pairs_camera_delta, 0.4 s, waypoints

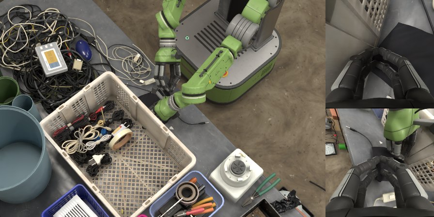R 18 -77 1951, 0 99 12, -86 6 -50, 0, tips 18 -5 147, 18 5 148, -18 7 149, -18 -7 149. L -58 36 1928, -65 35 68, 45 -54 71, 0, tips 18 3 148, 18 -7 148, -18 -11 150, -18 -3 144. Camera 1795, 1 -41 -91

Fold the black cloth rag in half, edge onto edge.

R: position x=-1 y=+3 z=+1 rotation rx=+0.2 ry=+0.1 rz=+0.0 thumb thumb_x=+0 thumb_y=+16 thumb_z=-9 index index_x=+0 index_y=-26 index_z=-14 middle middle_x=+0 middle_y=-27 middle_z=-14 ring ring_x=+0 ring_y=+27 ring_z=-15 | L: position x=+6 y=+0 z=+7 rotation rx=+1.7 ry=+1.5 rz=-0.1 thumb thumb_x=+0 thumb_y=-19 thumb_z=-10 index index_x=+0 index_y=+28 index_z=-16 middle middle_x=+0 middle_y=+34 middle_z=-19 ring ring_x=+0 ring_y=-19 ring_z=-12
